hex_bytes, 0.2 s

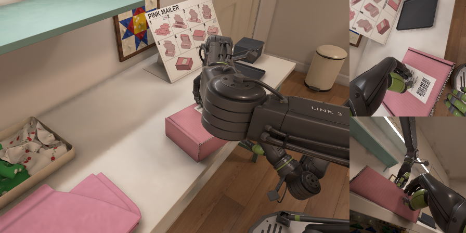R 205 536 568, -61 27 75, -17 -96 21, 11, tips 15 34 124, 21 60 125, 4 60 125, -12 59 121, -28 61 110. L 124 501 659, 6 95 -30, 15 -30 -94, 10, tips 15 -34 125, 21 -58 126, 4 -60 126, -13 -60 122, -28 -62 109. Base. Camera 596, 0 64 77, 100 0 0

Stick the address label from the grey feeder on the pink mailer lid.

7FC7DE826800800800E7C8008008008007F47FA7FB7EC7FF800800800800800800800800800800800800D9D800800800800800800800800800800800800800800800800800800
